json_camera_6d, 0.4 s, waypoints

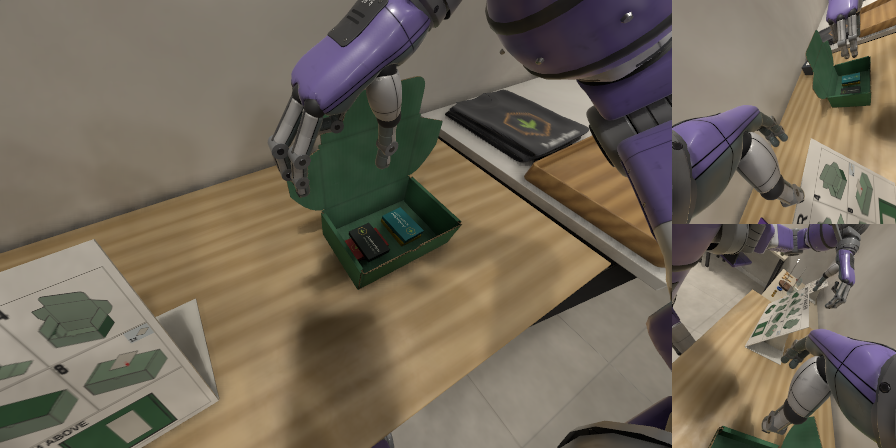R 7 -59 260, 0 61 79, -93 29 -22, 80, tips 15 -1 124, 24 94 126, 6 94 125, -10 40 66. L -322 0 166, 0 62 79, -34 74 -58, 69, tips 15 -5 125, 24 -89 125, 6 -89 125, -10 -40 66. Base. Head -20 52. Camera 1263, 0 -62 -79
{"right": {"position": [0.007, -0.059, 0.260], "rotation": [0.370, 0.736, -0.567, -0.929, 0.295, -0.224], "gripper": 0.080, "thumb": [0.015, -0.001, 0.124], "index": [0.024, 0.094, 0.126], "middle": [0.006, 0.094, 0.125], "ring": [-0.010, 0.040, 0.066]}, "left": {"position": [-0.322, 0.000, 0.166], "rotation": [0.941, 0.266, -0.209, -0.338, 0.739, -0.582], "gripper": 0.069, "thumb": [0.015, -0.005, 0.125], "index": [0.024, -0.089, 0.125], "middle": [0.006, -0.089, 0.125], "ring": [-0.010, -0.040, 0.066]}, "base": [0.000, 0.000, 0.000], "head": [-0.350, 0.907]}

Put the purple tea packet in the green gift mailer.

{"right": {"position": [-0.050, -0.038, 0.203], "rotation": [0.339, 0.741, -0.580, -0.941, 0.268, -0.208], "gripper": 0.079, "thumb": [0.015, 0.000, 0.124], "index": [0.024, 0.094, 0.126], "middle": [0.006, 0.094, 0.125], "ring": [-0.010, 0.040, 0.066]}, "left": {"position": [-0.322, 0.000, 0.166], "rotation": [0.941, 0.265, -0.210, -0.338, 0.740, -0.581], "gripper": 0.069, "thumb": [0.015, -0.005, 0.125], "index": [0.024, -0.089, 0.125], "middle": [0.006, -0.089, 0.125], "ring": [-0.010, -0.040, 0.065]}, "base": [0.000, 0.000, 0.000], "head": [-0.349, 0.907]}
